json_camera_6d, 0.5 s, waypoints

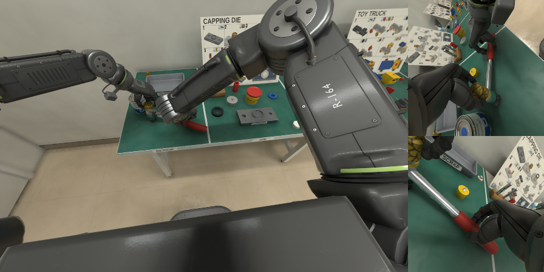R -75 -59 579, 0 55 84, 27 -80 53, 19, tips 13 22 104, 19 54 106, 6 54 105, -9 36 47, -18 35 43. L -219 -120 546, -16 50 85, -92 24 -31, 19, tips 12 -17 104, 13 -60 105, 6 -36 58, -9 -34 52, -17 -33 47. Base. Camera 488, 0 -55 -84
{"right": {"position": [-0.075, -0.059, 0.579], "rotation": [-0.963, -0.228, 0.146, 0.270, -0.805, 0.528], "gripper": 0.019, "thumb": [0.013, 0.022, 0.104], "index": [0.019, 0.054, 0.106], "middle": [0.006, 0.054, 0.105], "ring": [-0.009, 0.036, 0.047], "little": [-0.018, 0.035, 0.043]}, "left": {"position": [-0.219, -0.120, 0.546], "rotation": [0.358, 0.834, -0.419, -0.921, 0.240, -0.308], "gripper": 0.019, "thumb": [0.012, -0.017, 0.104], "index": [0.013, -0.060, 0.105], "middle": [0.006, -0.036, 0.058], "ring": [-0.009, -0.034, 0.052], "little": [-0.017, -0.033, 0.047]}, "base": [0.000, 0.000, 0.000]}

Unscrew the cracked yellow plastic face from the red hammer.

{"right": {"position": [-0.075, -0.058, 0.582], "rotation": [-0.962, -0.229, 0.148, 0.272, -0.804, 0.528], "gripper": 0.004, "thumb": [0.016, 0.040, 0.099], "index": [0.018, 0.045, 0.103], "middle": [0.005, 0.047, 0.103], "ring": [-0.009, 0.036, 0.047], "little": [-0.017, 0.034, 0.043]}, "left": {"position": [-0.219, -0.120, 0.547], "rotation": [0.944, 0.328, -0.030, -0.296, 0.805, -0.514], "gripper": 0.003, "thumb": [0.014, -0.030, 0.102], "index": [0.014, -0.048, 0.102], "middle": [0.006, -0.037, 0.054], "ring": [-0.008, -0.034, 0.049], "little": [-0.018, -0.034, 0.043]}, "base": [0.000, 0.000, 0.000]}
